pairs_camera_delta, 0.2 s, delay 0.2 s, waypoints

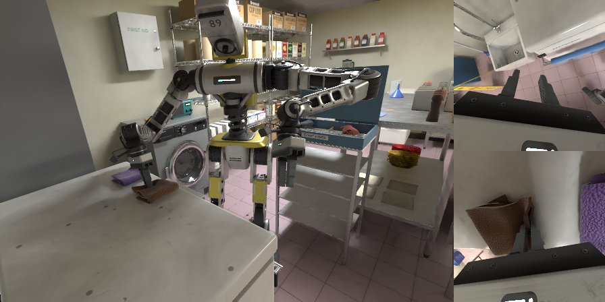R -300 129 865, 25 96 16, -69 6 72, 8. L 165 89 634, -10 99 -14, -22 12 97, 40. Base. Camera 1266, -6 -94 -34

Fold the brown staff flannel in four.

R: position x=+2 y=+2 z=+1 rotation rx=+0.7 ry=-0.3 rz=+0.2 grip=-3 | L: position x=+0 y=+0 z=+0 rotation rx=-0.2 ry=+0.4 rz=+0.1 | base forward=+0 left=+0 turn_left=+0.0
